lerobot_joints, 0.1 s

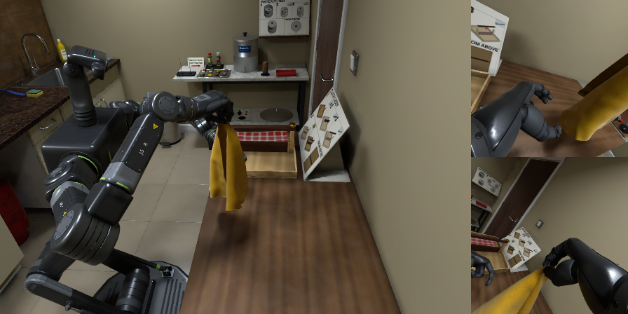R joints 116 57 -70 114 89 -53 29, 467 -112 440, 42 38 -82, 62 53 57, 0, tips 15 44 122, 23 55 124, 6 54 124, -10 43 56, -22 42 51. L joints 67 57 -70 123 57 -27 95, 463 47 179, -4 -90 -44, -100 4 0, 57, tips 15 -11 124, 24 -83 125, 6 -83 125, -10 -40 66, -21 -39 59. Torso joints 253. Base. Camera 519 -928 833, -3 84 -54, 100 0 -4
{"right_j1.pos": 116.3, "right_j2.pos": 57.0, "right_j3.pos": -70.1, "right_j4.pos": 114.0, "right_j5.pos": 88.6, "right_j6.pos": -52.6, "right_j7.pos": 29.2, "right_grip.pos": 0, "right_thumb_x.pos": 15.5, "right_thumb_y.pos": 43.9, "right_thumb_z.pos": 122.5, "right_index_x.pos": 23.1, "right_index_y.pos": 54.7, "right_index_z.pos": 124.5, "right_middle_x.pos": 6.4, "right_middle_y.pos": 53.9, "right_middle_z.pos": 124.1, "right_ring_x.pos": -10.1, "right_ring_y.pos": 42.7, "right_ring_z.pos": 55.7, "right_little_x.pos": -21.9, "right_little_y.pos": 42.2, "right_little_z.pos": 51.0, "left_j1.pos": 67.5, "left_j2.pos": 57.4, "left_j3.pos": -69.8, "left_j4.pos": 122.5, "left_j5.pos": 56.6, "left_j6.pos": -27.5, "left_j7.pos": 94.7, "left_grip.pos": 60, "left_thumb_x.pos": 14.7, "left_thumb_y.pos": -10.7, "left_thumb_z.pos": 124.1, "left_index_x.pos": 23.5, "left_index_y.pos": -82.8, "left_index_z.pos": 125.3, "left_middle_x.pos": 6.4, "left_middle_y.pos": -82.9, "left_middle_z.pos": 125.2, "left_ring_x.pos": -10.0, "left_ring_y.pos": -40.3, "left_ring_z.pos": 66.0, "left_little_x.pos": -21.1, "left_little_y.pos": -39.0, "left_little_z.pos": 59.4, "t1.pos": 252.7, "forward.pos": 0.0, "left.pos": 0.0, "turn_left.pos": 0.0}

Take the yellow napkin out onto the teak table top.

{"right_j1.pos": 113.6, "right_j2.pos": 57.3, "right_j3.pos": -68.0, "right_j4.pos": 110.7, "right_j5.pos": 97.3, "right_j6.pos": -50.9, "right_j7.pos": 18.3, "right_grip.pos": 0, "right_thumb_x.pos": 16.3, "right_thumb_y.pos": 50.4, "right_thumb_z.pos": 120.2, "right_index_x.pos": 22.3, "right_index_y.pos": 50.8, "right_index_z.pos": 123.0, "right_middle_x.pos": 5.9, "right_middle_y.pos": 50.8, "right_middle_z.pos": 122.9, "right_ring_x.pos": -10.6, "right_ring_y.pos": 42.2, "right_ring_z.pos": 56.0, "right_little_x.pos": -21.2, "right_little_y.pos": 41.5, "right_little_z.pos": 51.7, "left_j1.pos": 65.5, "left_j2.pos": 57.8, "left_j3.pos": -69.2, "left_j4.pos": 122.3, "left_j5.pos": 56.1, "left_j6.pos": -24.5, "left_j7.pos": 95.5, "left_grip.pos": 58, "left_thumb_x.pos": 14.7, "left_thumb_y.pos": -11.7, "left_thumb_z.pos": 124.1, "left_index_x.pos": 23.6, "left_index_y.pos": -83.3, "left_index_z.pos": 125.3, "left_middle_x.pos": 6.5, "left_middle_y.pos": -82.7, "left_middle_z.pos": 125.1, "left_ring_x.pos": -10.2, "left_ring_y.pos": -40.9, "left_ring_z.pos": 65.4, "left_little_x.pos": -20.9, "left_little_y.pos": -38.9, "left_little_z.pos": 59.5, "t1.pos": 252.7, "forward.pos": -0.2, "left.pos": 0.0, "turn_left.pos": 0.0}
